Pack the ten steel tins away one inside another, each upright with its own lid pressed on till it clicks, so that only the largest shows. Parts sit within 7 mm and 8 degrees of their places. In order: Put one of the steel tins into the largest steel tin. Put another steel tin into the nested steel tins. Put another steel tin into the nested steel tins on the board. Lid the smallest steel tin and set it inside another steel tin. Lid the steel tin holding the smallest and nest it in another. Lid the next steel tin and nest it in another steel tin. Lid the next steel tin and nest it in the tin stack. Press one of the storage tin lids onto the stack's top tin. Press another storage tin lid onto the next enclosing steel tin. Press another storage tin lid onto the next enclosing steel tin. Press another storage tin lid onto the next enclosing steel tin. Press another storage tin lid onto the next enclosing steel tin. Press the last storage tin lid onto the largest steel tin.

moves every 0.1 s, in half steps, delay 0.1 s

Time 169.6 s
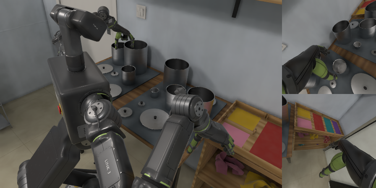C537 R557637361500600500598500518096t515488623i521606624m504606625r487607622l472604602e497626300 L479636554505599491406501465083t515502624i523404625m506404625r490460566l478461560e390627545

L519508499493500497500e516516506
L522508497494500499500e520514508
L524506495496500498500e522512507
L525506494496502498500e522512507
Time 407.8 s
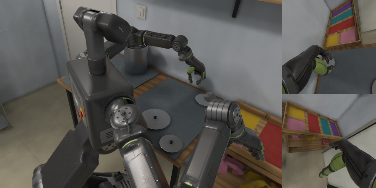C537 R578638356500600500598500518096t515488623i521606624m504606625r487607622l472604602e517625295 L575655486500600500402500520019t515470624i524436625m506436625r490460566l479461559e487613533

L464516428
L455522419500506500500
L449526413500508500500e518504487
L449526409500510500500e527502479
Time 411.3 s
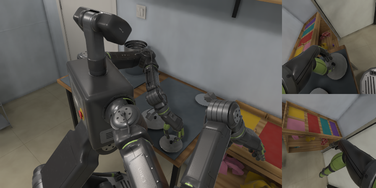C537 R578638356500600500598500518096t515488623i521606624m504606625r487607622l472604602e518625295 L541693421500600499409500542019t515470624i524436625m506436625r490460566l479461559e510634508

L496520501
L498514501
L498512501
L498510501
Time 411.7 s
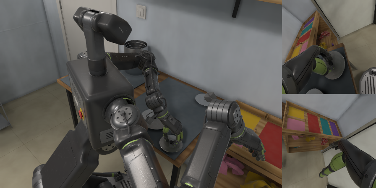C537 R578638356500600500598500518096t515488623i521606624m504606625r487607622l472604602e518625295 L541697421500600499409500542019t515471624i524436625m506436625r490460566l479461559e510636508

hold
hold
hold
Lt501495500i500505500m500505500
hold
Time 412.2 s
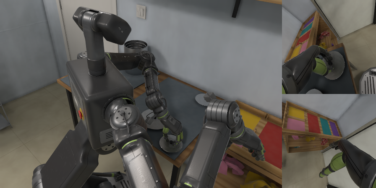C537 R578638356500600500598500518096t515488623i521606624m504606625r487607622l472604602e517625295 L541698421500600499409500542019t514471624i524436625m506436625r490460566l479461559e510636507

Li500505500m500505500
Lt501494500i500505500m500501500
Lt501493500i500505500
L498508504i500505500m500500499
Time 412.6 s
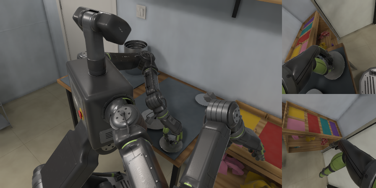C537 R578638356500600500598500518096t515488623i521606624m504606625r487607622l472604602e517625295 L541697421500600499409500542014t514470625i524442625m506440626r490460566l479461559e510636507

L499506506t501491499i499501500
Lt501490499
L500504503t501489499
L501502504t501491498i500503499
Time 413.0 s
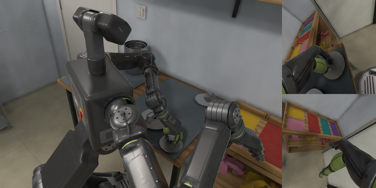C537 R578638356500600500598500518096t515488623i521606624m504606625r487607622l472604602e517625295 L541697421500600500409500542012t514468626i524443626m506438626r490460566l479461559e510636508

L502498503t502487496i499507498m500504498r500500499l500500499
L502494503t502483494i498509497m500507497r500500497l500500497
L500488503t502480492i497511496m499510496l501500497
L498482504t502481493r500500497
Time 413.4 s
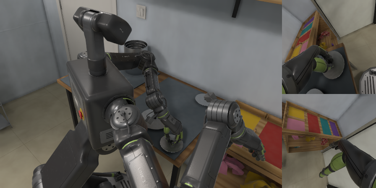C537 R578638356500600500598500518096t515488623i521606624m504606625r487607622l472604602e518625295 L541697421500600500409500542006t515463625i524444626m506438625r490460565l478461558e510636508

L498470504m500510496r500500497l501499498
L498456504m500511496l500500498
L497448507r500500497l500500498e503460505
L498448514l500500498
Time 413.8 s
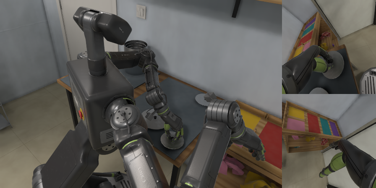C537 R578638356500600500598500518096t515488623i521606624m504606625r487607622l472604602e518625295 L541691422500600499409500542004t515462625i523446625m506438625r490460561l479460555e510632509

L496450532t501482493r500499497l500499498
L492450555
L488448574
R497498502 L490444587m500510496r500499499l500499498
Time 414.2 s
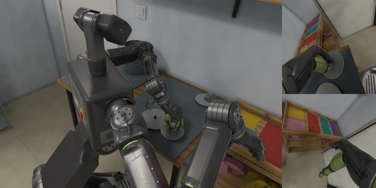C537 R578638356500600500598500518096t515488623i521606624m504606625r487607622l472604602e518626295 L541681428500600500409500542004t515462625i523446625m506438626r490459558l479459553e506624515

L490444595e425454574
L488446598e414458572
L488448598r499499499e408464564
L488450594
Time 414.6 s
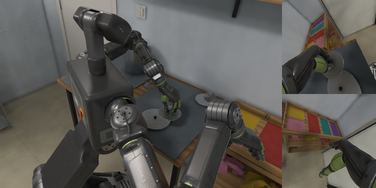C537 R578638356500600500598500518096t515488623i521606624m504606625r487607622l472604602e517625295 L539669448500600499409501542004t514462625i523447625m506438626r490459557l478458551e490615531

L487446592
L484446596500498500500
L485450601500494500500
L485452604500494500500
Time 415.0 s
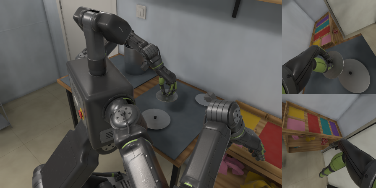C537 R578638356500600500598500518096t515488623i521606624m504606625r487607622l472604602e517625295 L536658468501600499409501541004t514462625i523447625m506438626r490458556l478458551e469611542

L480456604501494502500
L477460604501494502500t501483493i499507497m500511495r500499499e413496512
L476464602500492500500
L476464602500492500500
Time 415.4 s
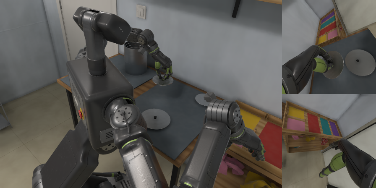C537 R578638356500600500598500518096t515488623i521606624m504606625r487607622l472604602e517626295 L532649490500600499407501537004t514462625i523447625m506438626r490458556l478458551e449610546

L473466602501492502500
L471466601501492502500t500483494i498505498
L470468599500492500500
L468468598500492500500
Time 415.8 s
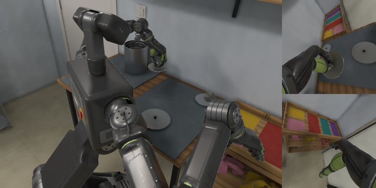C537 R578638356500600500598500518096t515488623i521606624m504606625r487607622l472604602e517626295 L526642512500600499405501531004t514462624i524448625m506439625r490457556l478458551e435612546

L468470598501490502500
L471474598501490502500
L471474601500492500500
L470472604500492500500e482496495
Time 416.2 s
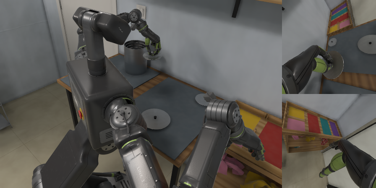C537 R578638356500600500598500518096t515488623i521606624m504606625r487607622l472604602e517626295 L519635533500600499403500525004t514462625i523448625m506439625r490457556l478458551e427614545

L467474603500492500500e488492496
L466482605503490500500
L464492606501490502500
L464498606501492502500
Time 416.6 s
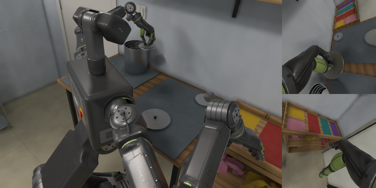C537 R578638356500600500598500518096t515488623i521606624m504606625r487607622l472604602e517626295 L512631555501600499402501519004t514462625i523448625m506439625r490457556l478458551e424614544

L467502606500494500500
L471504606502494499500
L470504604503492500500
L467506599501492502500
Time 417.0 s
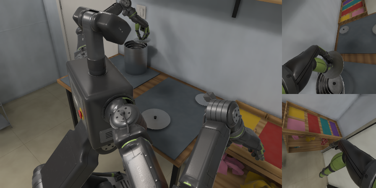C537 R578638356500600500598500518096t515488623i521606624m504606625r487607622l472604602e517626295 L505631578501600499401501513004t514462625i523448625m506439625r490457556l478458551e427613545

L466512587501494502500
L472516571
L481526550503498500500
L493542525e500502500
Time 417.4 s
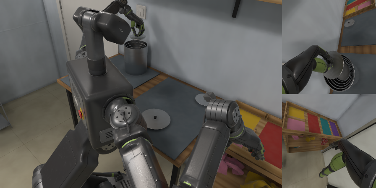C537 R578638356500600500598500518096t515488623i521606624m504606625r487607622l472604602e517626295 L497634599501600498400501509004t514462625i523448625m506439625r490457556l478458551e436612546

L499548508t501483494i499504499m500512495e484510499
L498542501e482514498
L499530498e491516501
hold
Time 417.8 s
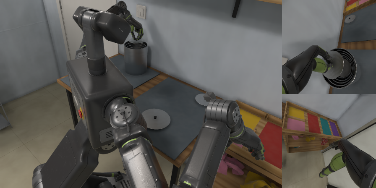C537 R578638356500600500598500518096t515488623i521606624m504606625r487607622l472604602e517625295 L496643601500600499400500509004t514462625i523448625m506439625r490457556l478458551e434613546

hold
hold
hold
hold
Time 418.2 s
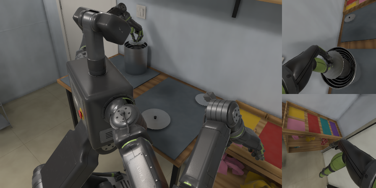C537 R578638356500600500598500518096t515488623i521606624m504606625r487607622l472604602e517626295 L496645601500600499400500509004t514462625i523449625m506439625r490457556l478458551e434614546

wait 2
L500498497
hold
L500498497
Lm499512493
hold
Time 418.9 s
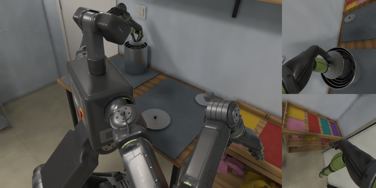C537 R578638356500600500598500518096t515488623i521606624m504606625r487607622l472604602e517626295 L496645601500600499400500509004t514462625i523449625m506439625r490457556l478458551e433614546

hold
L495508493499498496500
L491518487499498491500m500513494
L488532489499500491500
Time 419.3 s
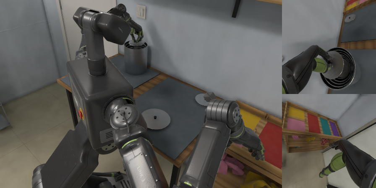C537 R578638356500600500598500518096t515488623i521606624m504606625r487607622l472604602e517626295 L496647600502600499400502508003t514462625i523448625m505439624r490457556l478458551e432615546

L491542494
L496542498
L500534500
L502524499
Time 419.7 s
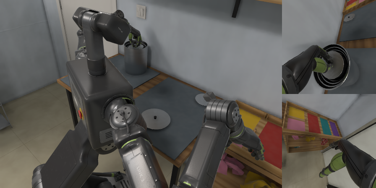C537 R578637356500600500598500518096t515488623i521606624m504606625r487607622l472604602e517626295 L495655599505600499400505508003t514462625i523448625m505439624r490457556l478458551e426619545

L500518497
L502514496
L503512498
L502510499
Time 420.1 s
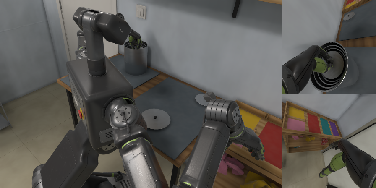C537 R578638356500600500598500518096t515488623i521606624m504606625r487607622l472604602e517626295 L495659599505600499400505508003t514462625i523448625m505439624r490457556l478458551e425620545

L499508498
L496506498
L494502499
L494500499
